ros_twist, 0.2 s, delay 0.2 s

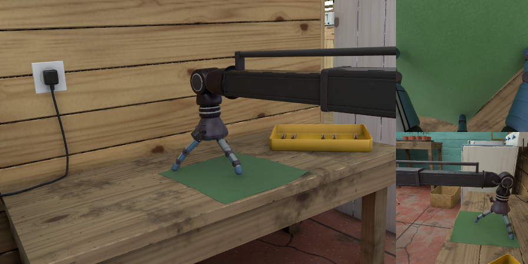R 670 737 418, -3 -3 -100, 70 71 -4, 142, tips 0 -109 127, 95 55 129, -95 56 129. Camera -368 528 762, 95 23 -22, 22 -97 -6

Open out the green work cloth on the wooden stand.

twist: {linear: {x: 0.002, y: 0.000, z: 0.052}, angular: {x: 0.09, y: -0.01, z: 0.01}}
gripper: {position: 0.142}
thumb: {thumb_x: 0.000, thumb_y: 0.000, thumb_z: 0.000}
index: {index_x: 0.000, index_y: 0.000, index_z: 0.000}
middle: {middle_x: -0.001, middle_y: -0.007, middle_z: 0.000}
